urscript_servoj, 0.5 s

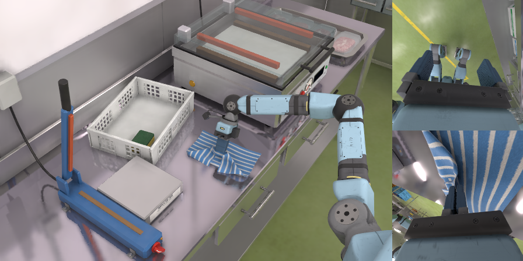R joints 58 114 -73 90 131 -73 8, 326 -784 893, 29 37 -88, -54 -69 -47, 2. L joints 89 9 -65 86 87 -115 76, 575 -14 1031, 0 0 -100, 0 -100 0, 94. Torso joints 120. Camera 609 420 2071, -11 -74 -66, -99 15 1
servoj([1.0191, 1.9926, -1.2659, 1.5771, 2.2877, -1.2665, 0.1345]) # right
rq_move(249) # right
servoj([1.5495, 0.1575, -1.1277, 1.4999, 1.5145, -2.0081, 1.3252]) # left
rq_move(0) # left
set_torso([0.120])

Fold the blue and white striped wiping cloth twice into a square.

servoj([0.9466, 1.9783, -1.1951, 1.6412, 2.1425, -1.2436, 0.2543]) # right
rq_move(255) # right
